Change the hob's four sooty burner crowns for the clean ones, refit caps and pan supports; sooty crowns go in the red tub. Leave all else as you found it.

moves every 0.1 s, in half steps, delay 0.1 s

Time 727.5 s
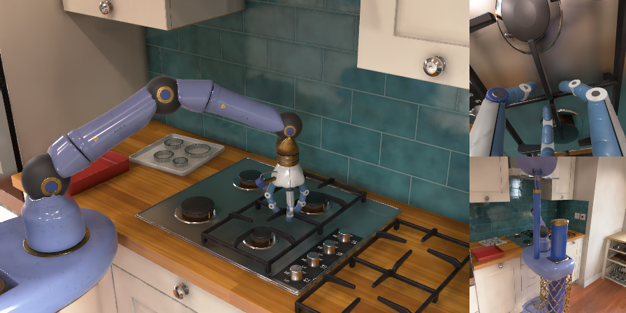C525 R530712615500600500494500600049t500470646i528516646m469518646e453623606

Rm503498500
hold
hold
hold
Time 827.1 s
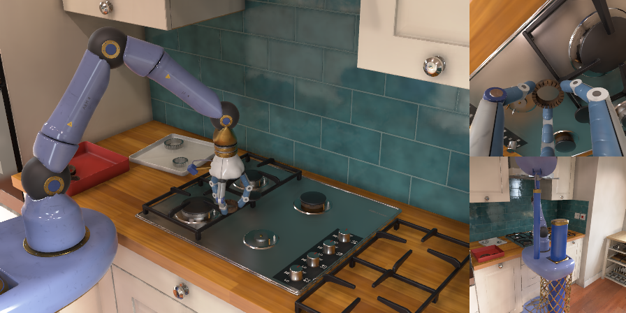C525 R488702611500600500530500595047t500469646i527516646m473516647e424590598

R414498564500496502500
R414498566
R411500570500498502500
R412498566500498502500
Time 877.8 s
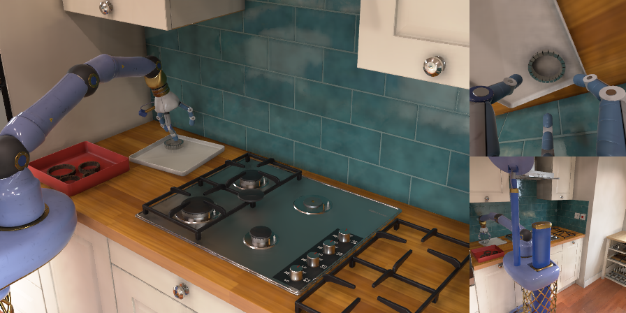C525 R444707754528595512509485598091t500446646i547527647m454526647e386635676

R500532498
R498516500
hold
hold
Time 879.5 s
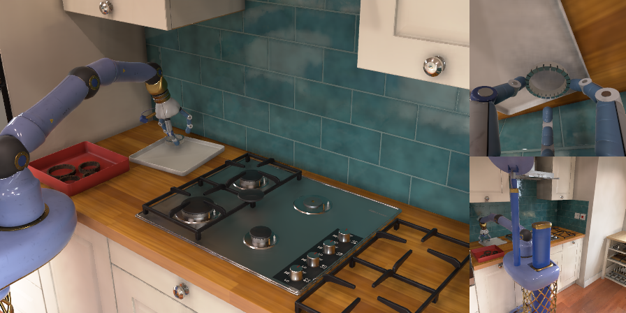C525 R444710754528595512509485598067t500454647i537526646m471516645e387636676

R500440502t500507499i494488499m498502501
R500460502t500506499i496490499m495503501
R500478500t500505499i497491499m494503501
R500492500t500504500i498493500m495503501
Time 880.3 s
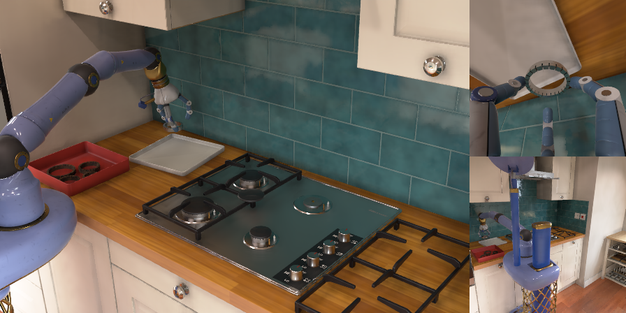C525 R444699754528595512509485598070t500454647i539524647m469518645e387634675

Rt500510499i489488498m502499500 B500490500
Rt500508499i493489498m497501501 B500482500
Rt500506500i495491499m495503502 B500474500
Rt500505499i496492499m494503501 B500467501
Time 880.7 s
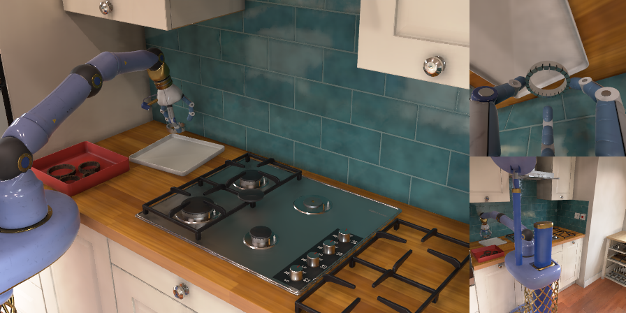C525 R448699751529595512509485598068t500454647i539525647m471517645e390634672

Rt500504499i497494499m495503500 B500461501
Rt500506499i494492499m499501500 B500454501
Rt500510499i489489498m504498499 B500449501
Rt500511499i487488498m507496499 B499445501
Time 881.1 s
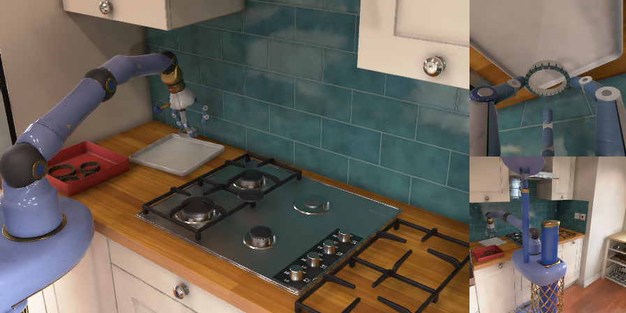C525 R461699739528595512509485598072t500453646i540524647m467519646e402634662

Ri487488497 B499440501
Ri489488497m503498499 B500437501
Rt500508499i493489498m498501500 B500436501
Rt500506499i496491499m495503501 B500433501
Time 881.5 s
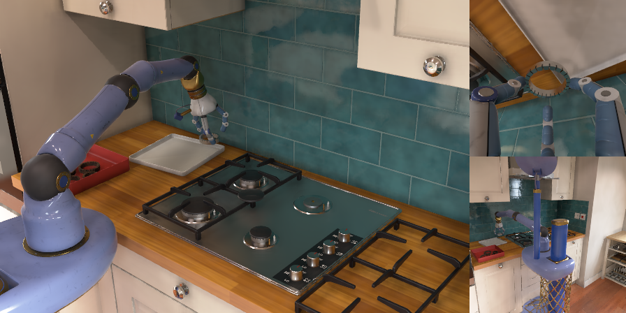C525 R480699722528595512509485598066t500454647i538525647m473516645e420634645

Rt500505499i497492499m494504501 B499435500
Ri497493499m495503501 B499436501
Rt500508499i493491498m500499500 B500437501
Rt500511499i488489498m505497499 B500440501
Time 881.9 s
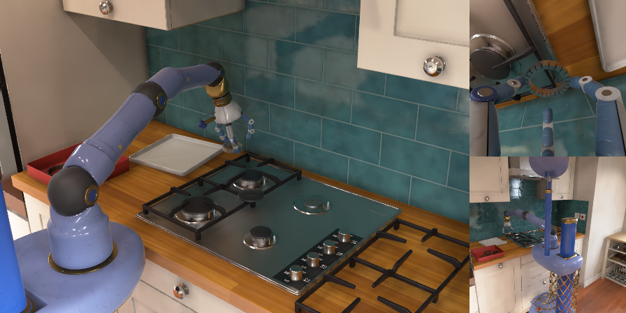C525 R500699704528595513508485598072t500453646i540524647m467519646e441634627

Ri487489498m507496499 B500443501
Rt500511499 B500448501
Rt500509499i490488498m501500500 B500453500
Rt500507499i494490498m496502500 B500460500
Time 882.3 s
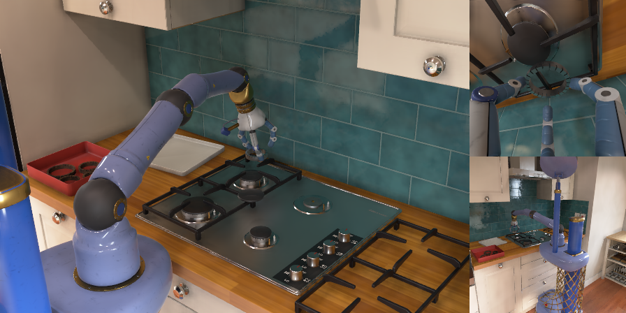C525 R518699689528595513508485598066t500454647i538525647m473516645e459634611

Rt500506499i496491499m494503501 B500467501
Rt500505499i497493499m494503501 B499473501
B499481500
Rt500508499i492490498m501499500 B500488500
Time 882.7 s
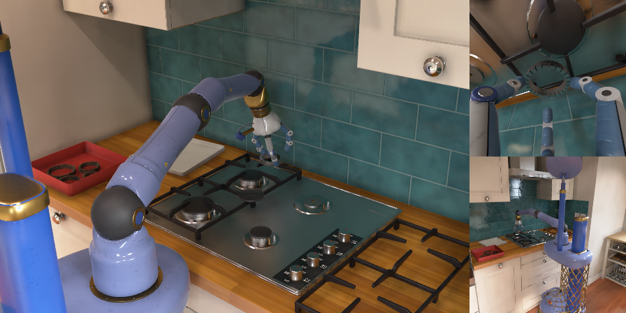C525 R527699680528595513508485598071t500453647i540524647m467519646e470634601

Rt500511499i488488498m506497499
Ri487488497m507496498
Rt500510499i489488498m504498499
Rt500508499i492489498m499501500
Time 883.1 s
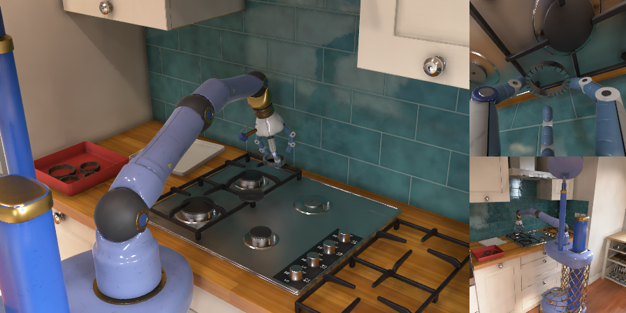C525 R529699679528595513508485599067t500454647i538525647m472516645e472634599

Rt500506499i495491499m495503501
Rt500505499i496492499m494504501
Rt500504499i497493499m495503501
Rt500507499i494492499m499500500
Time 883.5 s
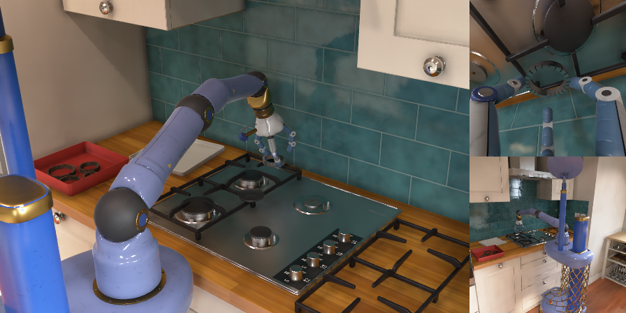C525 R529699679528595513508485599071t500453647i539524647m468519645e472634599

Rt500510499i489489498m505497499
Rt500511499i487488498m507496499
Ri487488497
R509500487500502500500t500510499i490489498m501500500
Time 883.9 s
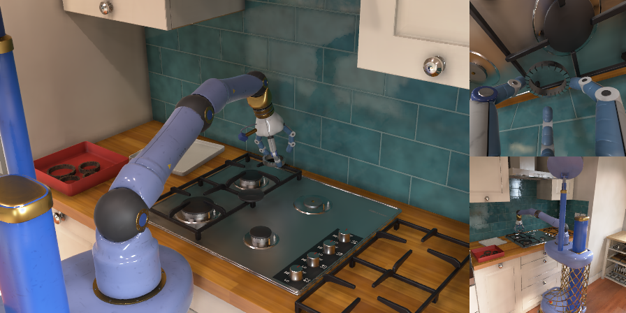C525 R529699679528595513508485599067t500454647i538524647m472516645e472634599

R521500468500504500500t500507499i494490498m497502500
R533498445500508500500t500506499i496492499m494503501
R543498428500510500500t500505499i497493499m494503501
R549500420500512500500
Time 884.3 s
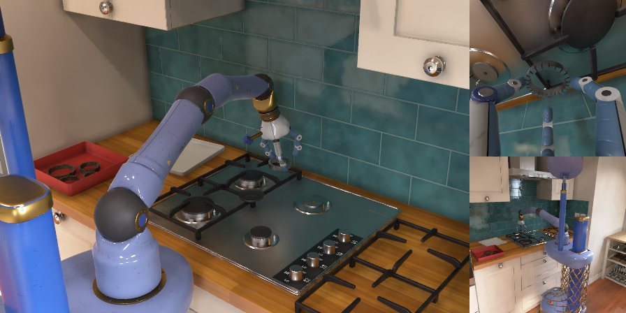C525 R534699671529595512512484598070t500454647i539524647m469518645e473627596

R550500418500512500500t500508499i492490498m502499500
R550500416498512502500t500511499i488488498m506497499
R550498416498512502500m507496499
R545500424500512500500t500510499m504498499
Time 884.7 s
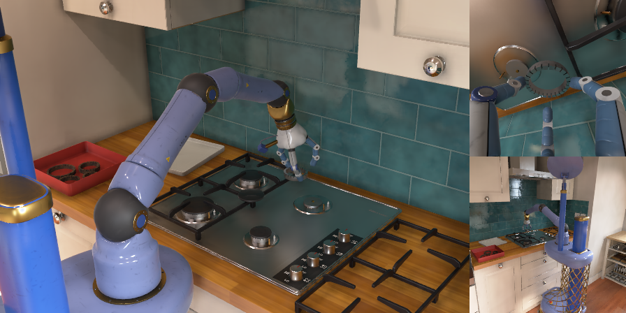C525 R545699653529595509520485597068t500454647i539524647m470517645e476617588

R540500431500512500500t500508499i492489498m499501500
R531500447498508500500t500506499i495491499m495503501
R521500464498506500500t500505499i496493499m494504501
R512498481t500504499i497494499m495503501
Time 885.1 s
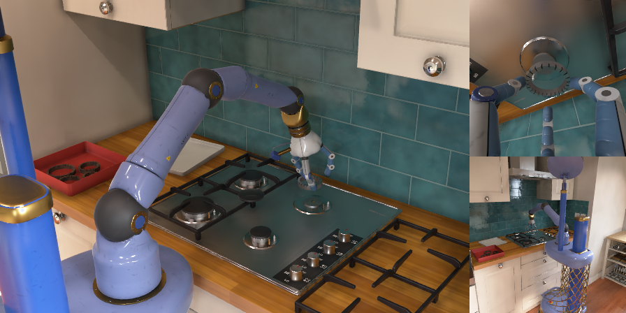C525 R553699640530595507527485595069t500454647i539524647m470518645e479612582

Rt500506499i495492499m498501500
Rt500509499i490489498m504497499
Rt500511498i487488497m507496498
Rt500511499
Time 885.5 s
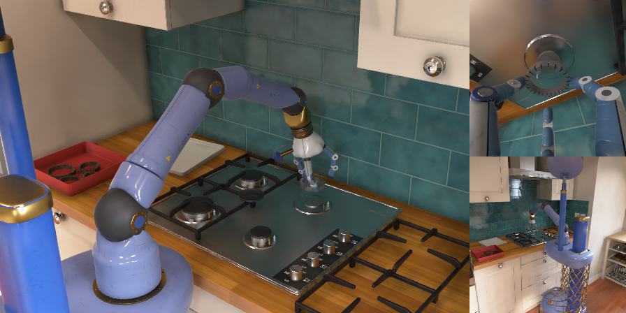C525 R554699639530595506528485595070t500454646i539524647m469518645e479612581

Rt500510499i489489498m502499500
Rt500508499i492490498m498501501
Rt500506500i495491499m495503502
Rt500504500i497493500m493504502
R502512502i497494500
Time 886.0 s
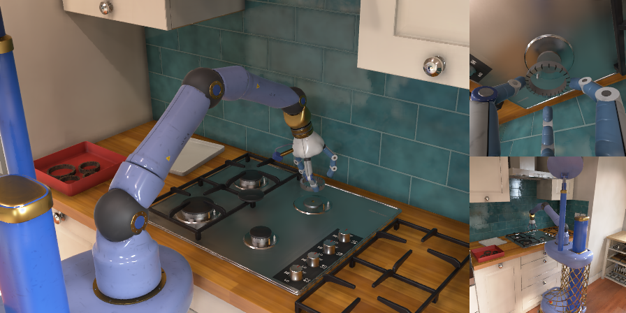C525 R554699639530595506528485595068t500454647i538524647m470517645e479612582

R504528504t500506499i495493499m498501500
R503544506t500510499i489490498m505497499
R501552506t500511498i487489497m508496498
R500546504m506496498
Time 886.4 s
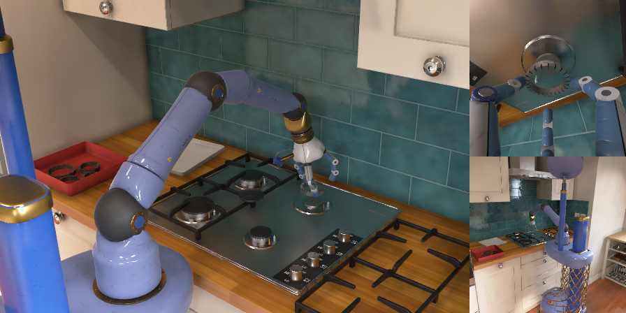C525 R554705639530595506528485595071t500454647i539524647m467519646e481615583

R500534502t500509499i491489498m501499500
R502520502t500506500i495490499m496502501
R504510504t500504499i497492499m494504501
R500504504t500504499i497493499m494503501
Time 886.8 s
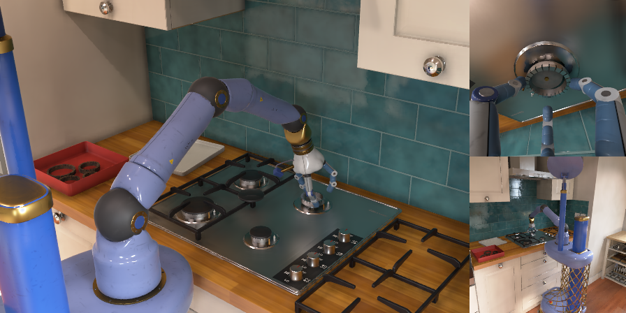C525 R555712640530595506528485595067t500454647i538525647m471517645e482619585

R494502501
R492500497t500510499i492492498m503498499
R495500491t500513498i488490497m507496498
R501500492m507496498
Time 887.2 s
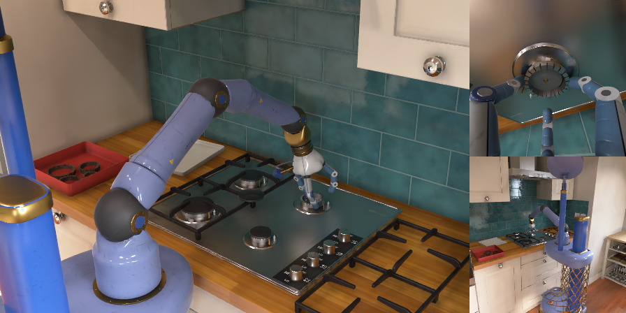C525 R554713640531595506528485595071t500453647i539523647m467519646e482619585

R508498497t500510499i491488498m503499500
R508500501t500507500i494489499m498501501
R500502504t500506499i495493499m496502501
Rt500503500i498496500m499501500
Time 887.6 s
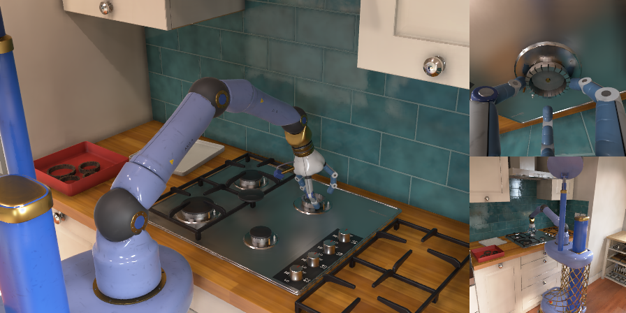C525 R555713640530595506528485595067t500454647i538524647m472516645e482619585

Rt500500499i499501500m502499499
Rt500499500i500501500m501499499
Rt500499500i501501500
Rt500498500i502501500m498501500
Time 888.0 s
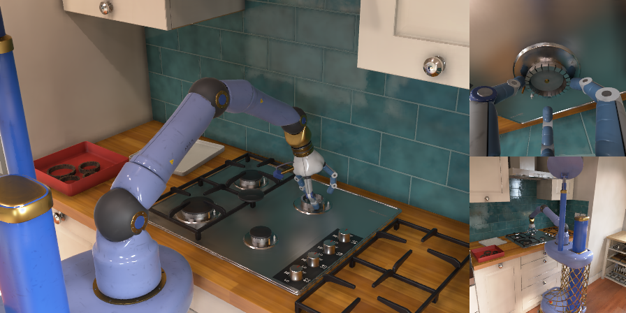C525 R555713640530595506528485595069t500452646i539526647m471516644e482619585

Rt500497500i503502500m496502501
Rt500491500i508503500m486509502
Rt500494500i507501500m485509502
Rt500498500m488507501
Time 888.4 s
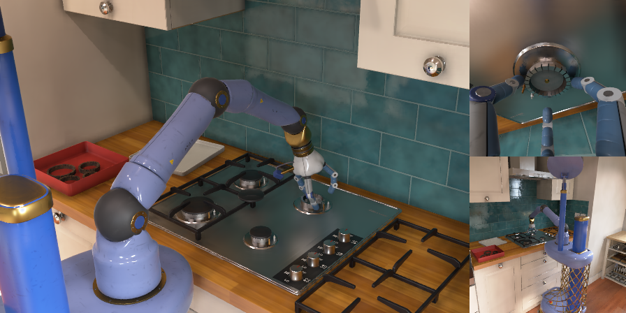C525 R555713640530595506528485595079t500448647i542528647m466519646e482619585

Ri501499500
Rm497502500
Ri500499500
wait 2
R500474500
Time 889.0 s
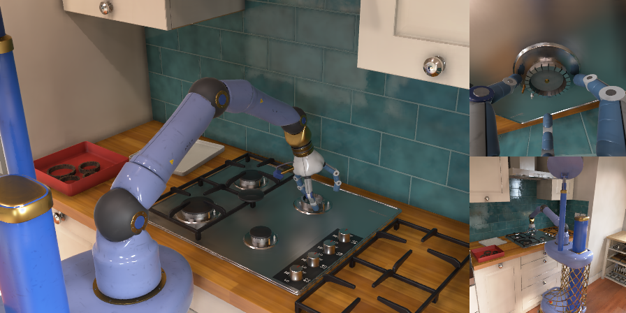C525 R555713640530595506528485595092t500446647i547527647m454527647e482619585

R498448500
R486438499500494502500
R472446499498488504500t500503500i498499500m502499500
R456464500495478508500t500502500m503498500
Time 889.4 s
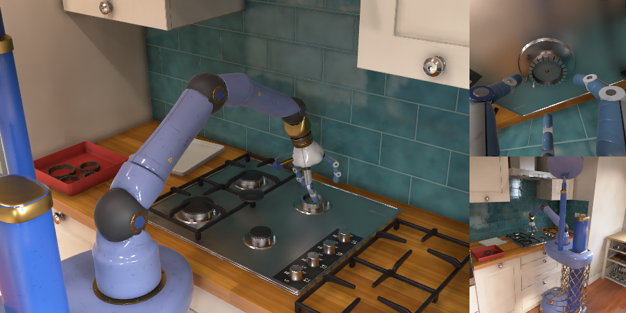C525 R553705640530595507527485595092t500446647i547527647m454527647e480614583

R444486499493472509500t500506500i493496500m508495500
R436498498491468511500t500501500i499500500m501499500
R432498500491468511500t500505500i495497500m505497500
R432498500491468511500t500499500i501500500m498501500
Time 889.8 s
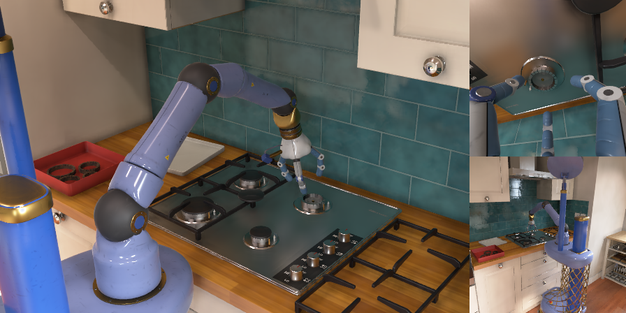C525 R542701640523597508508490599082t500450647i543525647m459524647e477607579

R432500500491468513500t500499500
R430500500493466513500i502501500m497502500
R430500498493468513500
R430498498491468513500
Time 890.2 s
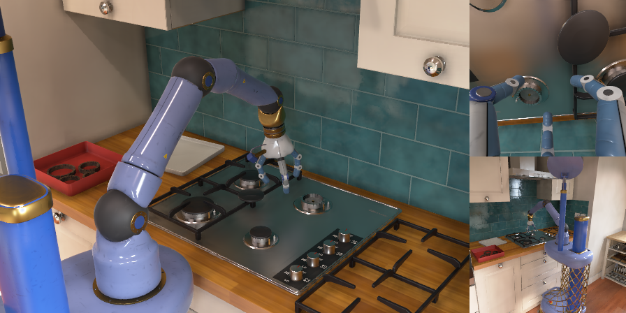C525 R527701640513599506485496599084t500450647i543525647m457525647e474603577

R432500500491466511500
R438500500493468511500
R446500499493474511500
R460500498495480508500
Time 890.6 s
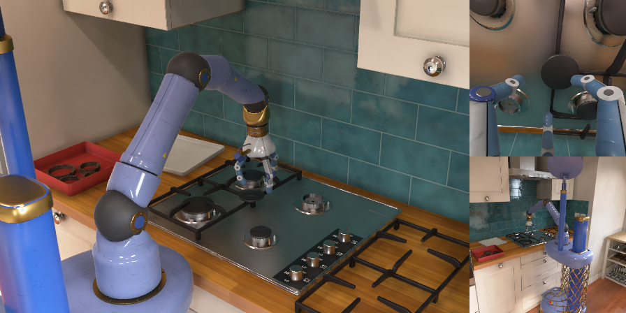C525 R512700639505600502462499592084t500450647i543525647m457525647e472600575

R472500499497486506500
R486500499
R496500500
hold
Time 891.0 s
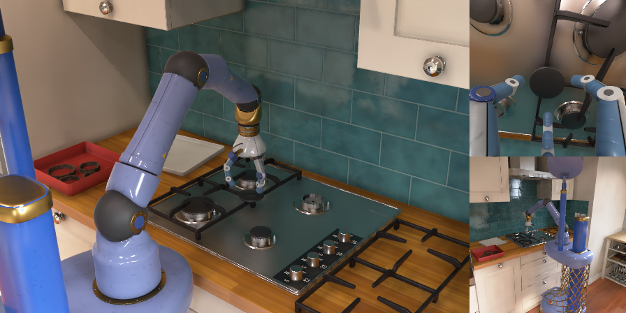C525 R505701639500600500452500588085t500450647i543525647m457525647e471600575

hold
hold
R500516498
R500532498
R502536498
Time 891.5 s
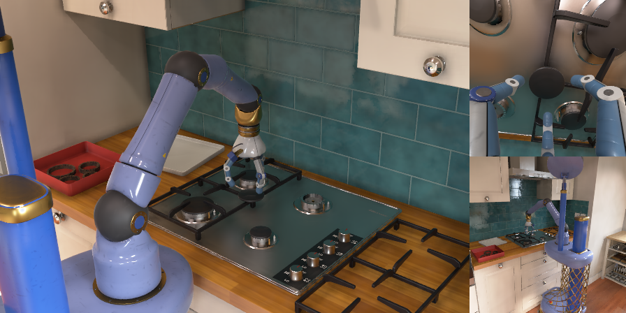C525 R505702639500600500452500588085t500450647i543525647m457525647e472600575

R502532500
R502526500
R502520500
R500510498
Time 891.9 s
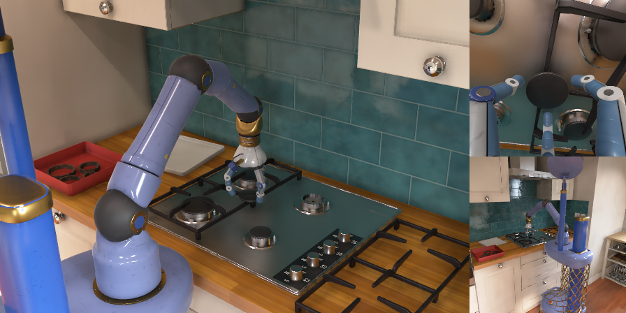C525 R506709639500600500452500588085t500450647i543525647m457525647e473603577

R500502498
R500500500
Rt500503500i498499500m502499500
Rt500505500i496498500m504498500
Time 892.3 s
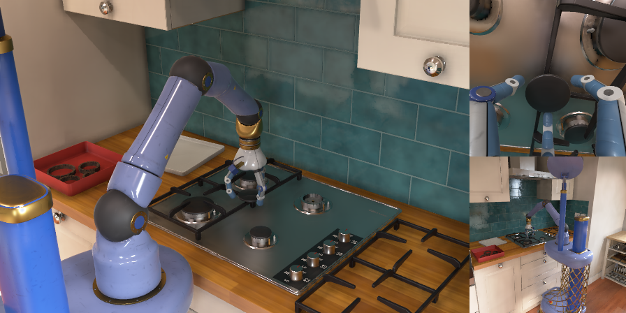C525 R506710638500600500452500588085t500450647i543525647m457525647e473604578

Rt500505500i496498500
Rt500505500i496498500m504497500
Rt500505500i496498500m504497500
Rt500504500i495497500m504497500
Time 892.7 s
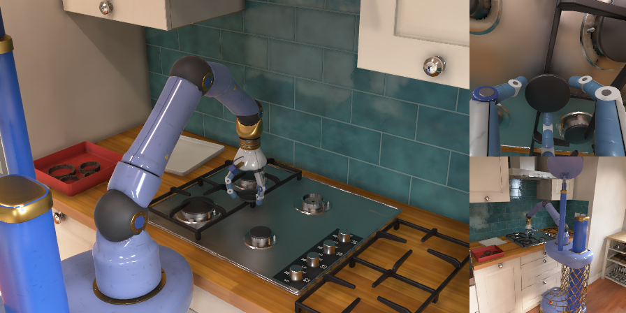C525 R506710639500600500452500588074t500456647i539523647m460523647e473604578

Ri496498499m504498499
Rt500505499i493496499m508496499
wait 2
R500496500t500505499
R500480498
R500464498m507495499
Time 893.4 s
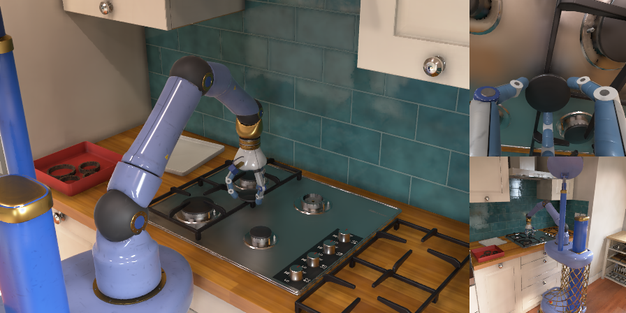C525 R506710639500600500452500588071t500457647i538522647m462523647e473604578

R500458498
R500462500
R500476502
hold
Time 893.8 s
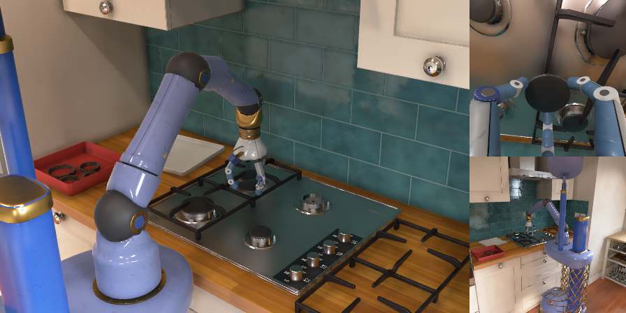C525 R506702638500600500452500588071t500457647i538522647m461522647e472600575

hold
hold
R526500498500506500500
R558500497500512500500
R587500498500518500500
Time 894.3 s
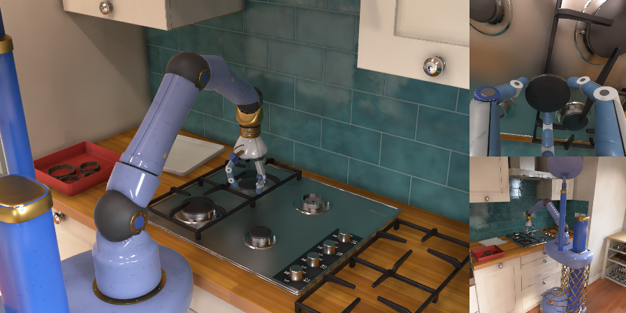C525 R508702638500600500454500589071t500457647i538522647m461522647e473601575

R602500499500522500500
R608498500500524500500
R610498500500524498500
R605498497500522498500
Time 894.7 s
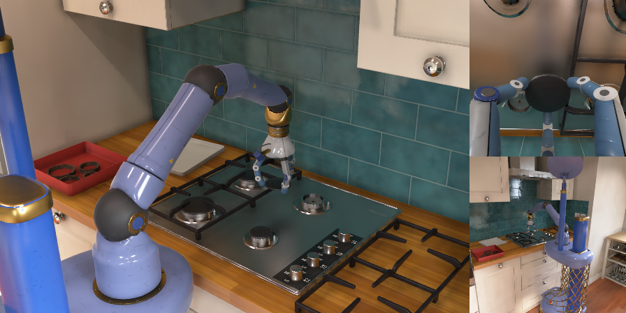C525 R528702639499600499468500595071t500457647i538522647m461522647e482610578

R593500496500520498500
R571500496502516498500
R546500498502510498500
R522498500500506498500
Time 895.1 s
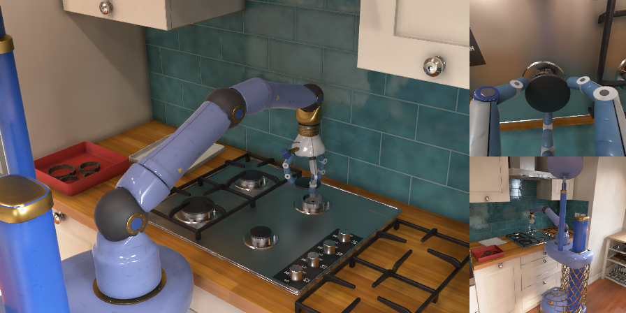C525 R547702638499600499482500598071t500457647i537521647m461522647e492625580

R506498501
R500498500
hold
hold
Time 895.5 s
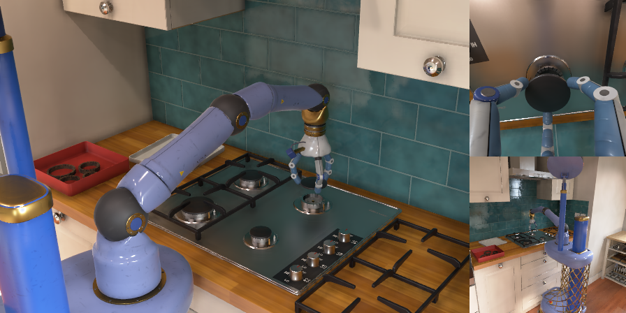C525 R550702638500600499484501599071t500457647i537521647m461522647e493628581

hold
R500520502
R502540504
R501550506
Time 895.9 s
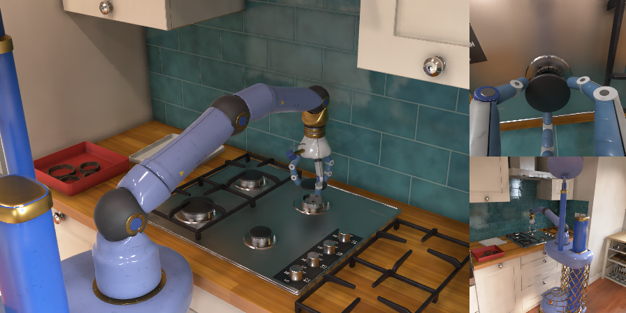C525 R550705638500600499484501599071t500457647i538521647m461522647e493628581

R498544504
R498534502
R500524500
R500512500
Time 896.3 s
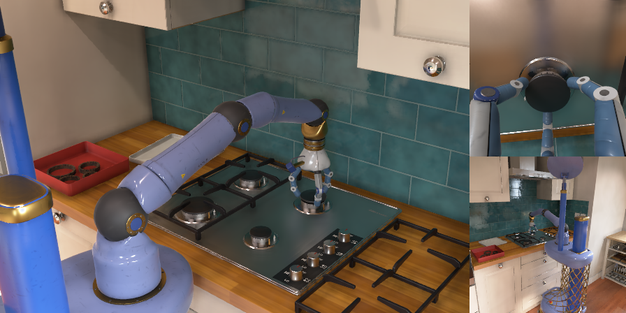C525 R550713639500600499484501599071t500457647i538521647m461522647e494632582

R500504500t500504499i495498499m505496499
Rt500501500i498499500m502499500
Rt500499500i501500500m500501500
Rt500499500i501501500m499501500
Rt500498500i502501500m498501500
Rt500498500i502502500m498501500
Rt500494500i505503500m495503500
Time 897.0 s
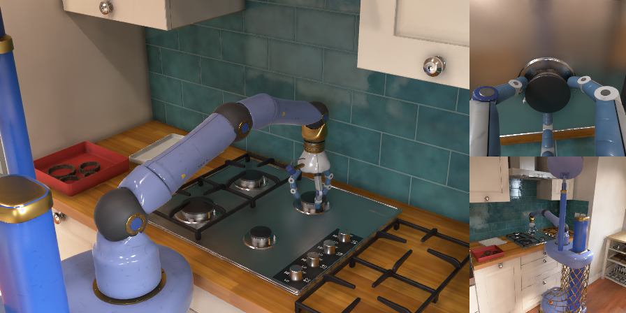C525 R550714639500600500484501599075t500455647i539522647m460523647e495633583

Rt500495500m497502500
hold
hold
R500496500
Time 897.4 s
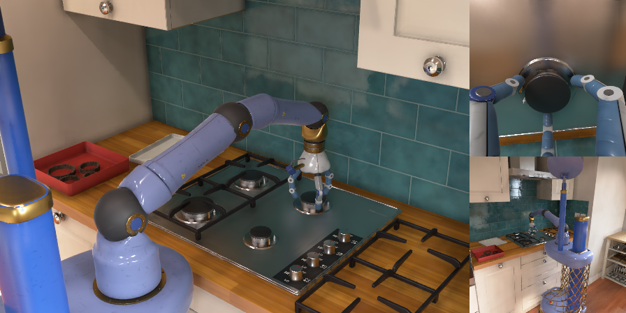C525 R550714639500600500484501599085t500450647i543525647m457525647e495633583

R500482500
R500466500
R500454498
R500450496
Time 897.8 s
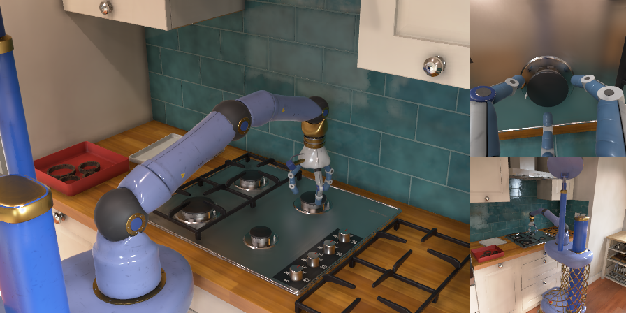C525 R550710639500600500484500599085t500450647i544525647m457525647e494632582

R500458498
R498472498
R498486500
hold
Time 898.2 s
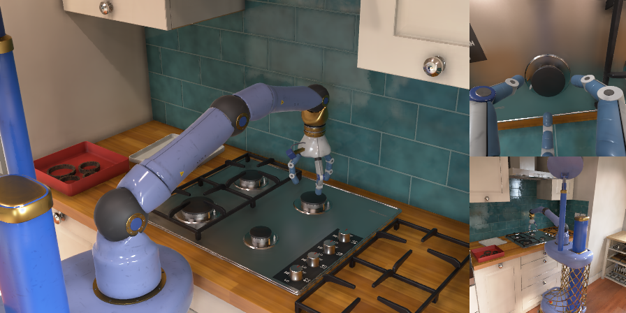C525 R550702639500600500484500599085t500450647i544525647m457525647e493628581

hold
hold
hold
R510500475t500506500i495497500m505497500
R521500448t500511500i490495500m510494500
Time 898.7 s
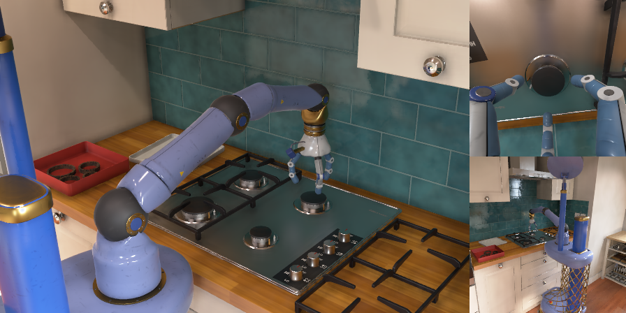C525 R550702638500600500484501599085t500450647i544525647m457525647e493628581

R529500420500502500500t500508500i493496500m506496500
R533500407500504500500t500504499i495497499m505497499
R537498399t500502500i498499500m502499500
R537496397500502502500i498499500m502499500
